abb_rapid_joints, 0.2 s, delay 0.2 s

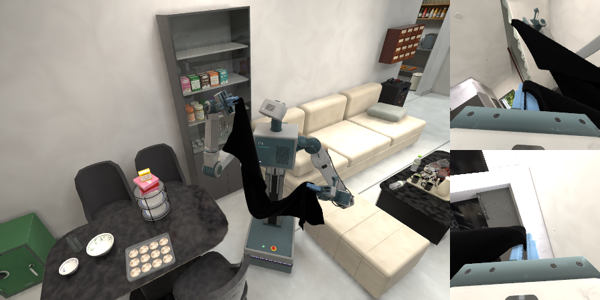R joints 92 11 104 62 -74 -67, 505 -145 1782, 50 77 40, -10 -40 91, 6. L joints 24 35 118 133 -45 -101, 527 211 1356, 23 -86 46, -55 -50 -67, 3. Torso joints 815. Camera 1448 114 2162, -79 -28 -55, -29 96 -8
T_ROB_R: MoveAbsJ [92.1,10.9,103.8,62.4,-73.5,-67.3], vmax, fine, tool0;
T_ROB_R: g_MoveTo 6.0;
T_ROB_L: MoveAbsJ [24.1,34.8,117.7,133.3,-45.3,-101.4], vmax, fine, tool0;
T_ROB_L: g_MoveTo 2.9;
Set_torso [815.3];

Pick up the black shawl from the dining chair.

T_ROB_R: MoveAbsJ [76.0,18.8,115.6,71.4,-67.5,-60.7], vmax, fine, tool0;
T_ROB_R: g_MoveTo 0.0;
T_ROB_L: MoveAbsJ [40.4,37.2,119.2,116.4,-42.6,-86.6], vmax, fine, tool0;
T_ROB_L: g_MoveTo 0.3;
